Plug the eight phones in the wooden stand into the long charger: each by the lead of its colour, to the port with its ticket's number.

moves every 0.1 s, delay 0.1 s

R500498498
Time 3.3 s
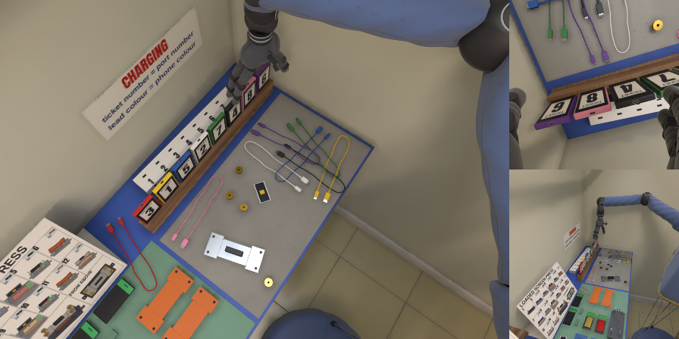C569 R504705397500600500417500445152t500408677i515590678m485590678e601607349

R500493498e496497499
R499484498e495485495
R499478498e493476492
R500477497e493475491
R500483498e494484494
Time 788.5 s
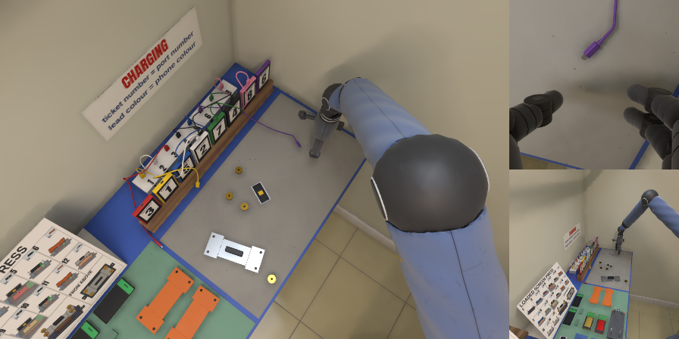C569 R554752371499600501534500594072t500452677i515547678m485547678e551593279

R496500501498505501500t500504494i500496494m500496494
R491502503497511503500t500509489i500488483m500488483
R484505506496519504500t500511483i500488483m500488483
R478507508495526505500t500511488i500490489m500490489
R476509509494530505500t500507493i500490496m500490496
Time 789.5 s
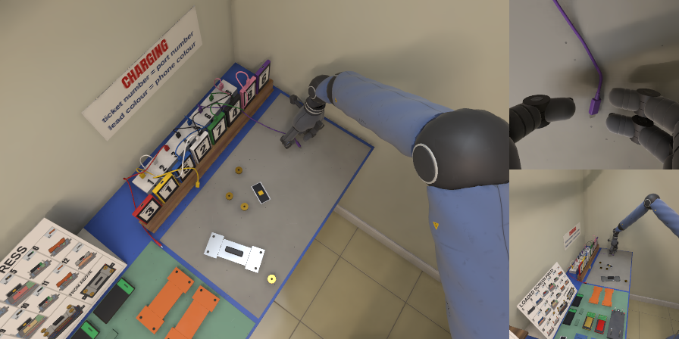C569 R538761377485598490581518556030t500471659i515523660m485523660e571603294

R501508499
R501505499t500504500
Rt500500499i500499500m500499500
Rt500501498i500498499m500498499
Rt500503498i500497499m500497499
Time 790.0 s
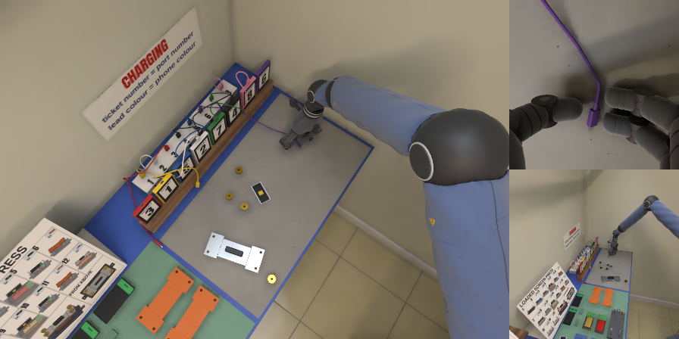C569 R538765377485598490581518556021t500476658i515520660m485520659e571605295

hold
R501499499
R503498497t500500502i500503502m500503502
R504497496i500504502m500504502
Ri500505502m500505502
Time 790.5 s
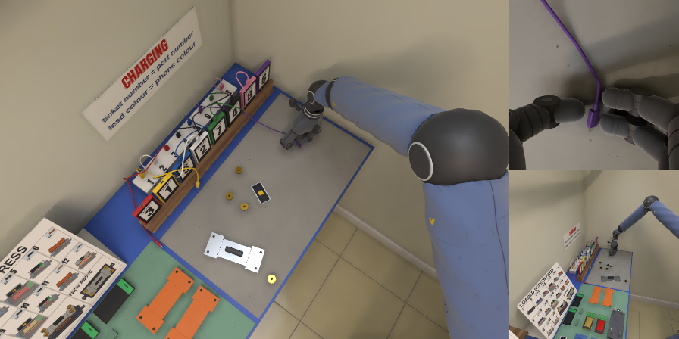C569 R538765377485598490581518556017t500479658i515518659m485518659e571605295

R502498498
Rm500503501
hold
Rt500505500i500497501m500497501
Ri500495500m500495500
Rt500505500i500495500m500495500
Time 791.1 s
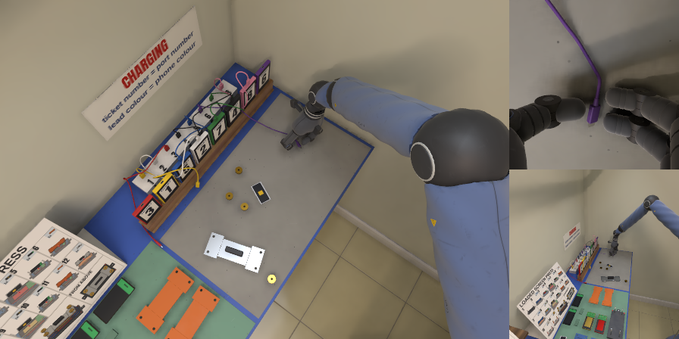C569 R538765376485598490581518556014t500482659i515519661m485519660e571604295

Rt500503500i500494500m500495500
Rt500503500i500495500m500495500
Rt500503500i500495500m500495500
Rt500504500i500494500m500495500
Rt500499500i500494500m500500499
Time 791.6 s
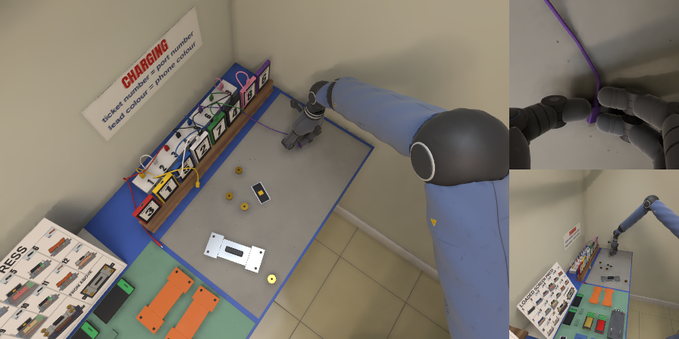C569 R538765376485598490581518556004t500486659i515512661m485513661e571604295

Rt500498499i500494499m500501499
Rt500501498i500498498m500499499
Rt500504498i500498498m500497499
Rt500505498m500496499
hold
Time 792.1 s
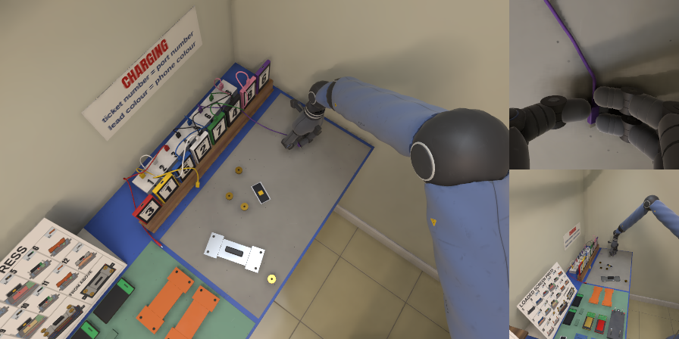C569 R538765376485598490581518556003t500485658i515509660m485513660e571604295

hold
hold
Ri500497498
hold
Rt500505498m500495498
Rt500503499m500496499
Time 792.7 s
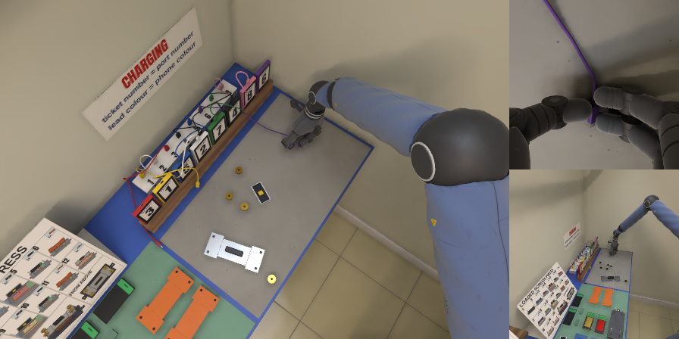C569 R538765376485598490581518556002t500486658i515509660m485513660e571604295

R501498499
R501496499
R501493499500498500500
R503489498501495499500
R506485497504486498500t500504498m500496497
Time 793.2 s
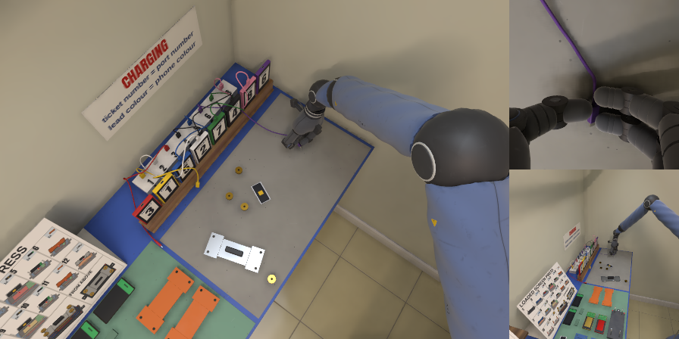C569 R539763376486598490579517558002t500486658i515509660m485512661e570603294

R509482495507476497500
R511482493508469495500
R512482492508466494500
R510485494506471494500
R507490496503480496500
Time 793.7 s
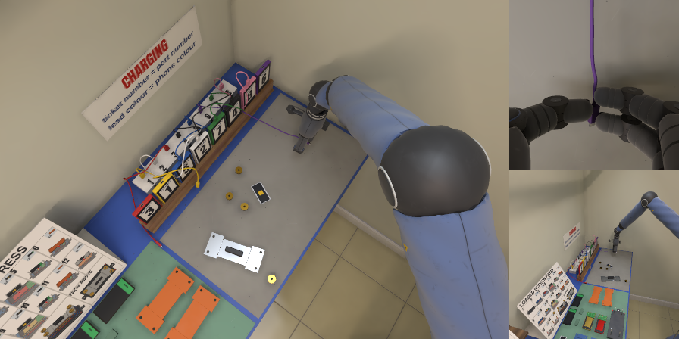C569 R544754373497600499540502592002t500487658i515509660m485513661e552596282

R505494498501490498500
hold
hold
R501498499500500500500
hold
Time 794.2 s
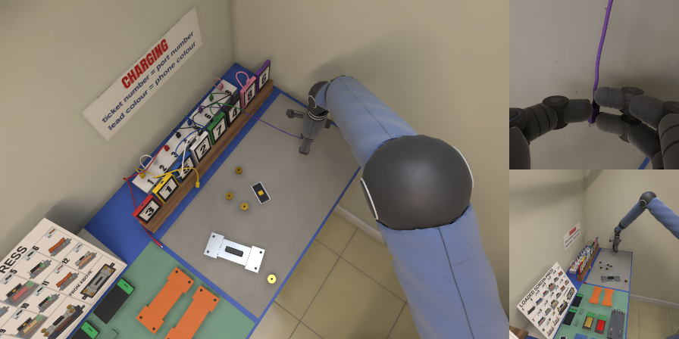C569 R545753373499600500531500595002t500487658i515509660m485513661e548595280

hold
hold
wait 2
R502499499500492500500
R504501498501484500500
R506505499503479500500
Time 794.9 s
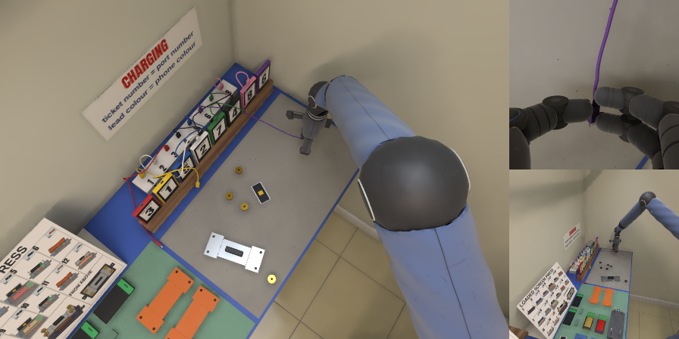C569 R546754373500600500520500598002t500487658i515509660m485513661e546596280

R506509499505478500500
R504513499508488499500
R502516498511500499500
R500515498510506500500
R501513498507507500500
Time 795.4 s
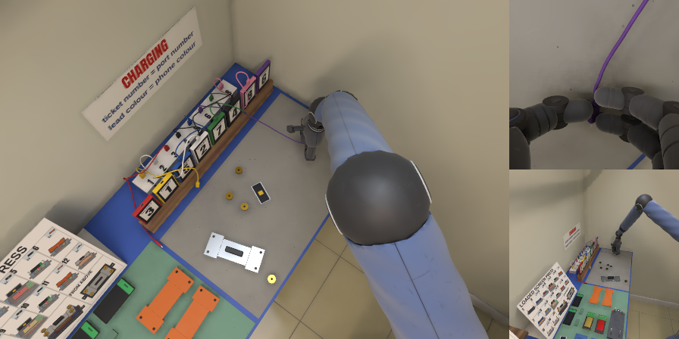C569 R547761373500599514505486599002t500487658i515509660m485513661e537600276

R502509499503506500500
R502505499
R501501499501501501500
R501499499
hold
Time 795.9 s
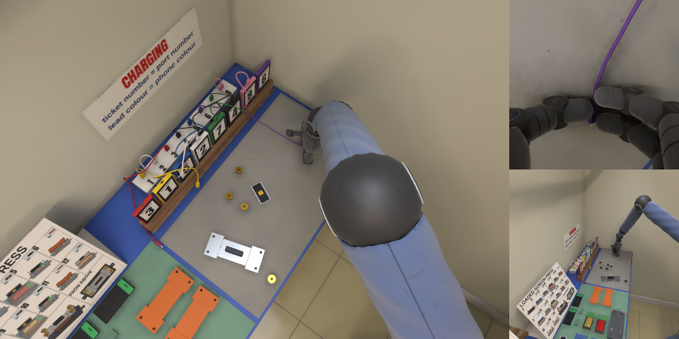C569 R547765373501598518510482598002t500487657i515509660m485513661e536601277

hold
Rt500504499i500496498m500495497
Rt500501499i500499498m500498497
Rt500495500i500506499m500503498
Rt500491502i500510500m500507499
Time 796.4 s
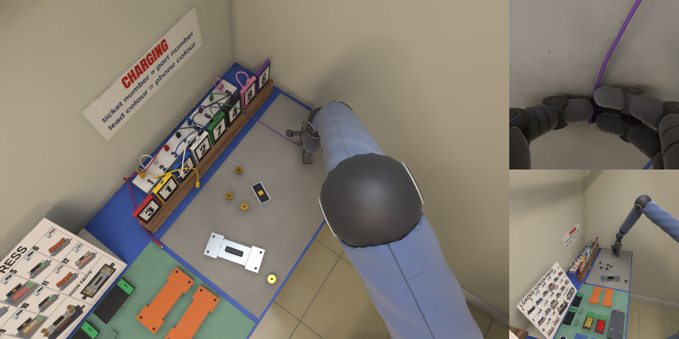C569 R547765373501598518510482598004t500486657i515511660m485513660e536601277

Rt500491502i500510500m500507500
Rt500495501m500505501
Ri500503500
hold
hold
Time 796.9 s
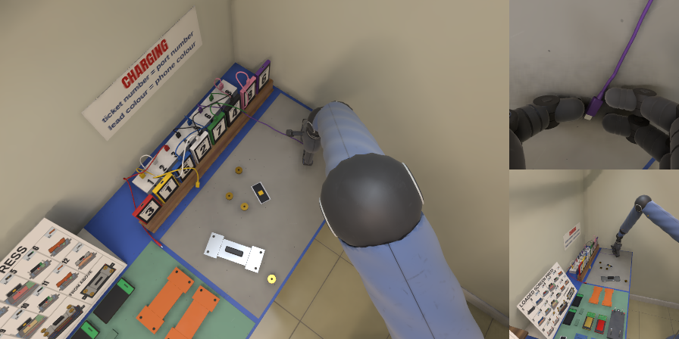C569 R547765373501598518510482598020t500478659i515521660m485520660e536601277

hold
hold
R501497499
R501496499498500500500
R501492500490500501500
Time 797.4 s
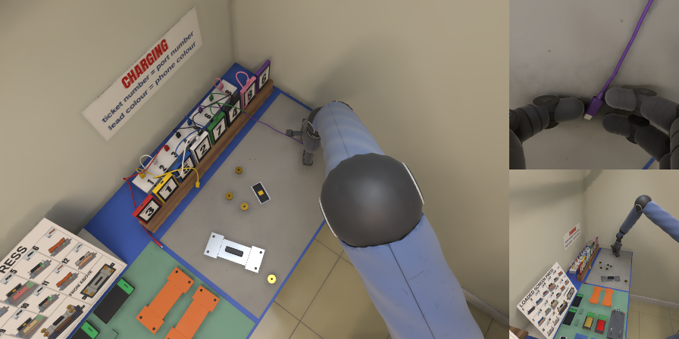C569 R547764373501599516510484598020t500478659i515521660m485520660e537600277

R501489502483500502500
R502492502487500501500
hold
R500497499
hold
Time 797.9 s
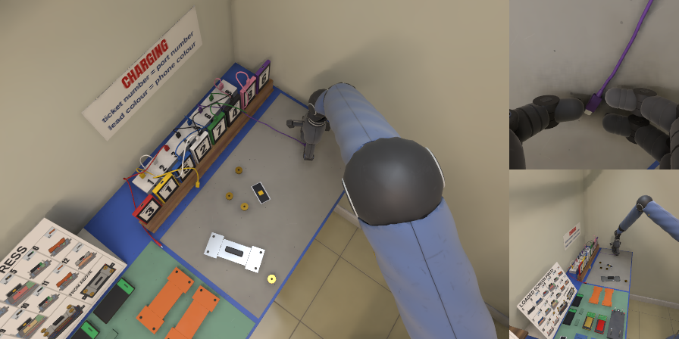C569 R546762373500600500510500599020t500478659i515521660m485520660e544602282

hold
hold
R502499500
R502498499
R502498499
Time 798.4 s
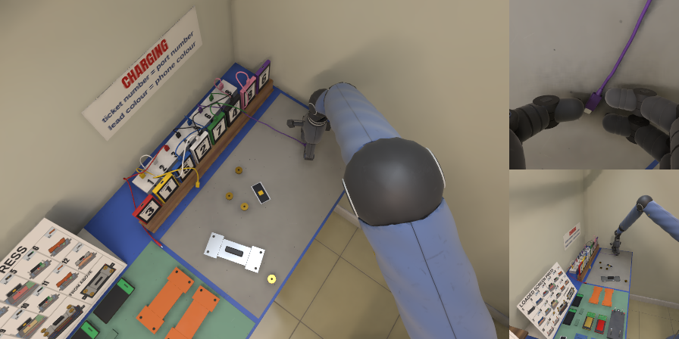C569 R547762373500600500510500599020t500478659i515521660m485520660e545602283

hold
hold
R500498500497507501500t500502500i500499500m500499500
R498498501495514502500t500504498i500498499m500498499
R497500503492520503500t500502500i500499500m500499500
R495501503491523503500t500502499i500498499m500498499
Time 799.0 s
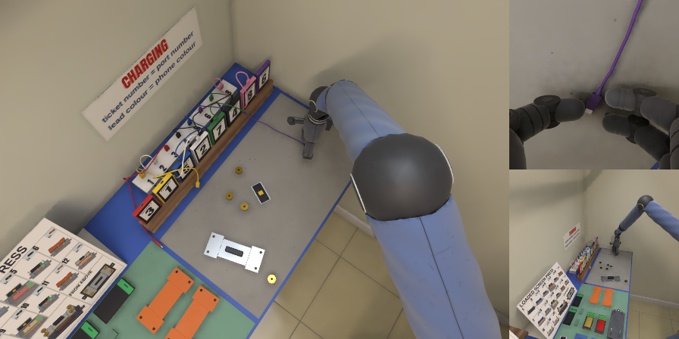C569 R546762374498600495524505597017t500480658i515520660m485519660e553603287

R496505502493517502500t500503499i500498499m500497499
R498506501497508501500t500499501i500499501m500500501
R500504499499503501500i500500501m500501501
R501501499t500498501
R501500499500500500500
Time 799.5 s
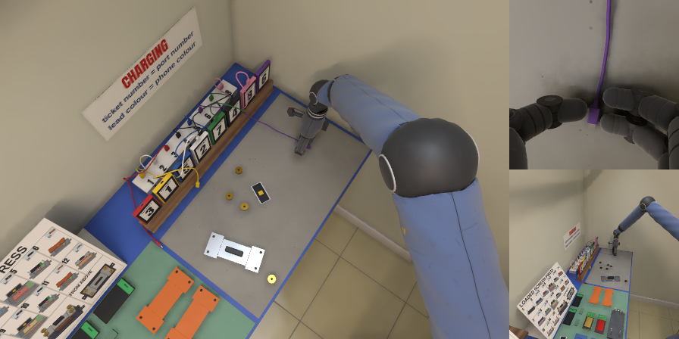C569 R544765375493599487544514589016t500480659i515518660m485518660e560606292

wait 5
R501498499
hold
hold
R502498499
R503498498
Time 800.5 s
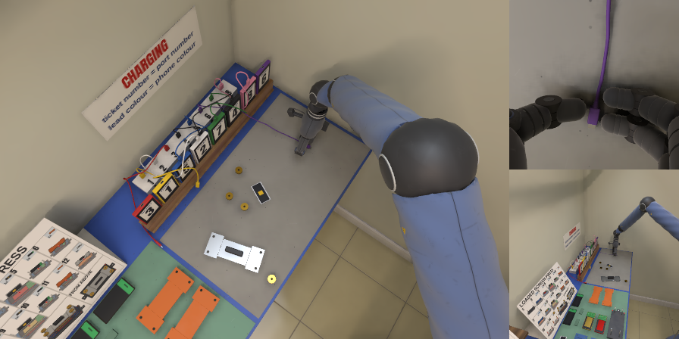C569 R545765375493599487544514589016t500480659i515518660m485519660e560606292

hold
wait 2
Rt500505500i500495500m500495500
hold
Rt500505500i500495500m500495500
Rt500504500i500495500m500495500
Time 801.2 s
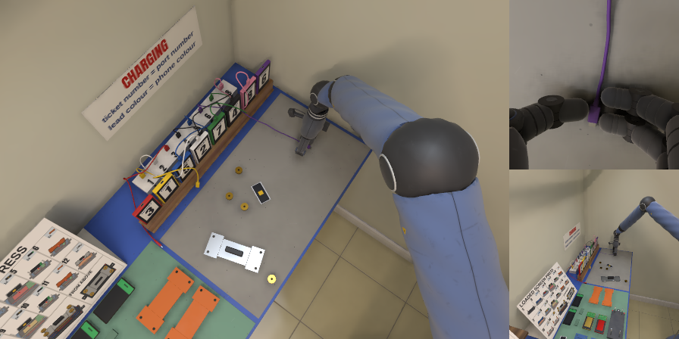C569 R545765374493599487544514589008t500484659i515515660m485515660e560606292

Rt500503500i500495500m500495500
Rt500498500i500495500m500499500
R501499499i500495500m500500499
Ri500495500
Ri500495500
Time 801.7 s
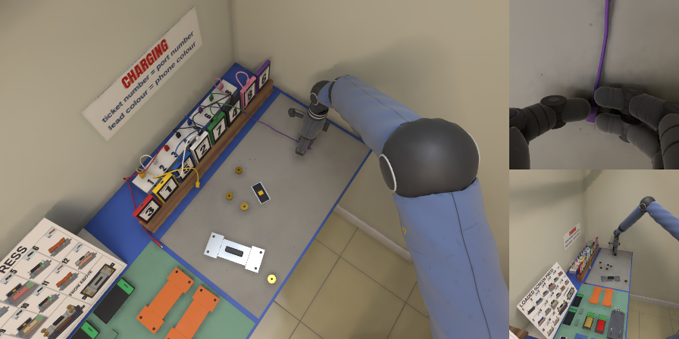C569 R545765374493599487544514589004t500484659i515508660m485512660e560606292

Rt500502499i500499499m500499499
Rt500504498i500499498m500497499
Rt500505498
Ri500498498m500496499
hold
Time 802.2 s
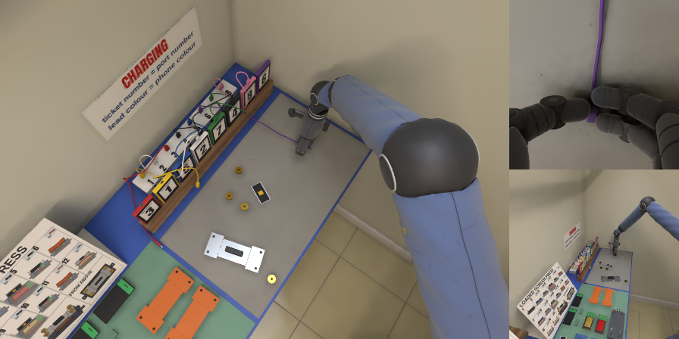C569 R545765374493599487544514589002t500485658i515507660m485512660e560606292

Rt500505497i500497498
hold
R501497499
R501494499
R501491499
R501490499
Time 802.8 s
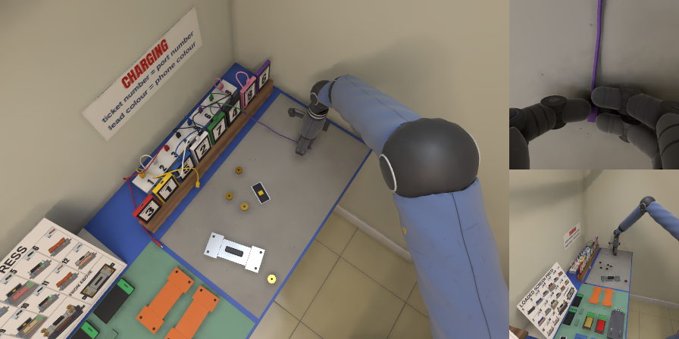C569 R545764374493599487544514589002t500485658i515507660m485513661e560605291

R501488499
R501485499
R501482499
R501479499
R501482499
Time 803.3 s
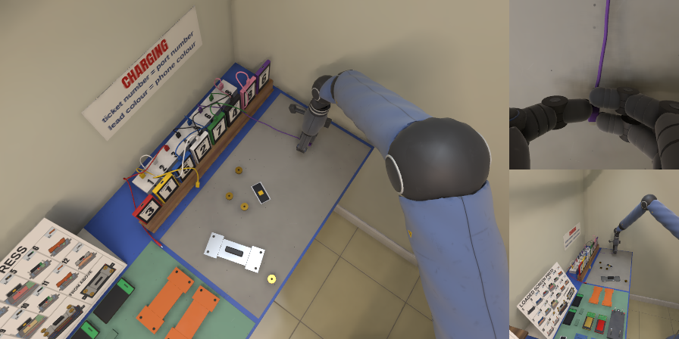C569 R545757374493599487544514589000t500486658i515504658m485513661e561600289

R502491499
hold
hold
hold
hold
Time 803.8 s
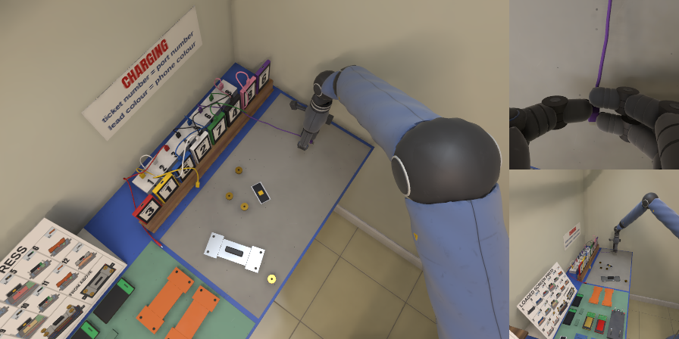C569 R545754374493599487544514589000t500486658i515504658m485513661e561599288

R498491503504502502500t500506497i500497499m500492496
R494484509508503505500t500508496i500496498m500491495
R488473516513505510500
R485466521517507514500i500497499m500490494
R487460523519508517500m500489494
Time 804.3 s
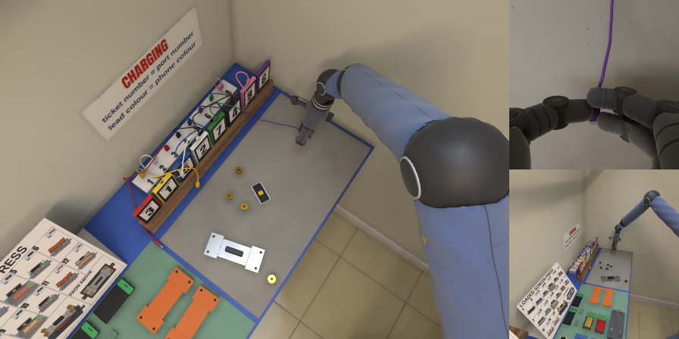C569 R541746380483598502548507588000t500488657i515502657m485514662e565590283

R490460523519508520500
R492460523518507523500
R494461523517506523500
R491463526517505524500
R485464531517504524500
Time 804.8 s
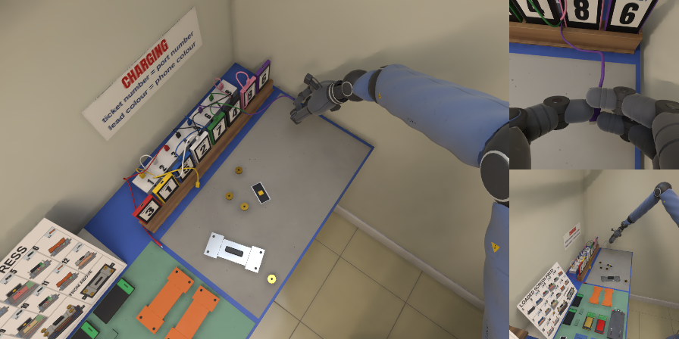C569 R534725394451580536558499581000t500488657i515501657m485514662e585580281

R478469535516504523500
R472473538515503522500
R467483540514503519500
R466492539511503516500
R468501533508502512500
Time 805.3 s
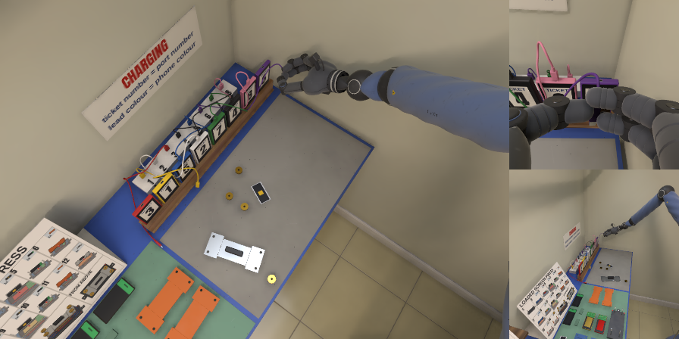C569 R520712415431546556563501578000t500488657i515501657m485514662e597594293

R473507526506502508500
R479509518505502506500
R485508511504501504500
R490506506503500503500
R493503503
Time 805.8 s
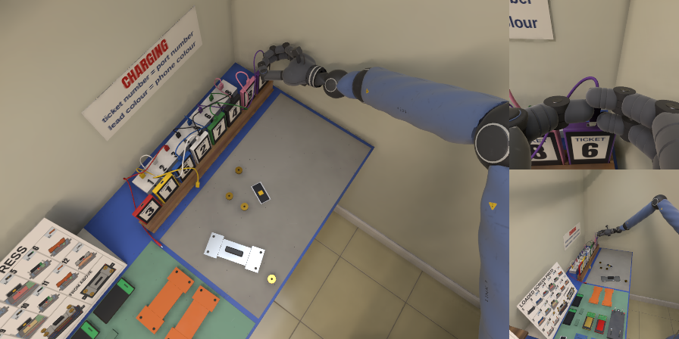C569 R508716427427533560564502577000t500488657i515501657m485514662e595607300

R497501501
hold
hold
hold
R500499499503503500500
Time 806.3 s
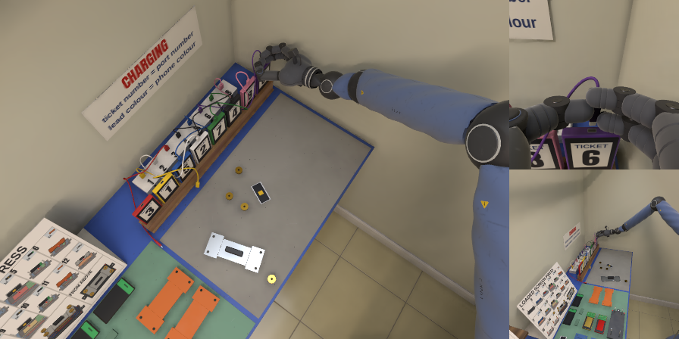C569 R507717427427532560564502577000t500488657i515501657m485514662e595609301

R499499499506507500500
R498501498510511499500
R498501497513513499500
R498501497511512500500
R499500498508509500500
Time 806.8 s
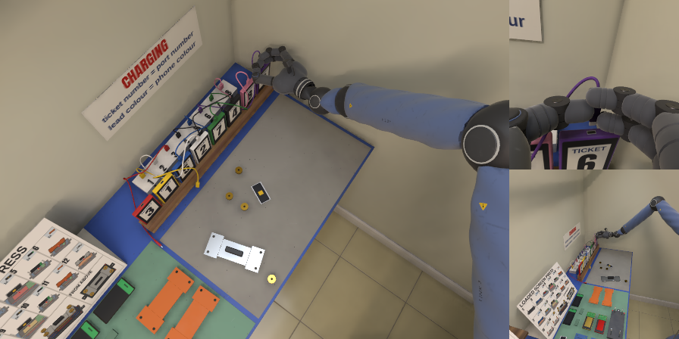C569 R506717427439520577577489563000t500488657i515501657m485514663e592608301

R500499498505505500500
hold
hold
hold
R503501497
R504504495
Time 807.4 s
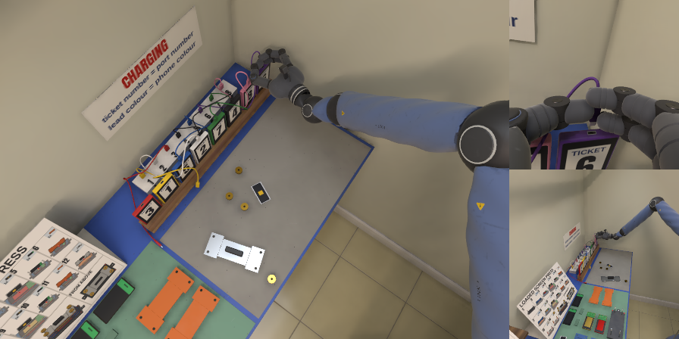C569 R506718427443517580579487559000t500488657i515501657m485514663e592609301

R503504497
R501503500
R500503501
R500503501
R501502500502500503500
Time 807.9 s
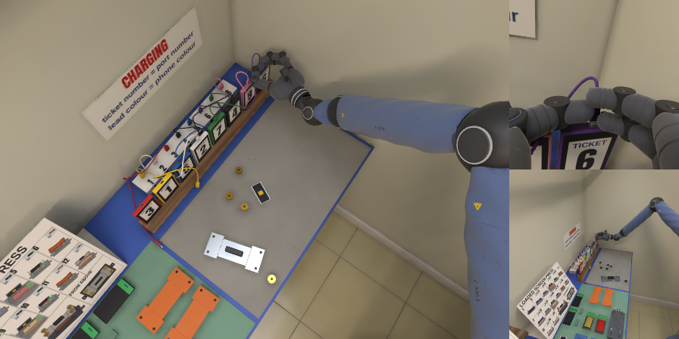C569 R507720427443517580579487559000t500488657i515501657m485514663e591611302

R502502499504500506500
R503503498505500507500
R502503498504500506500
R503504497
R503506497501500501500
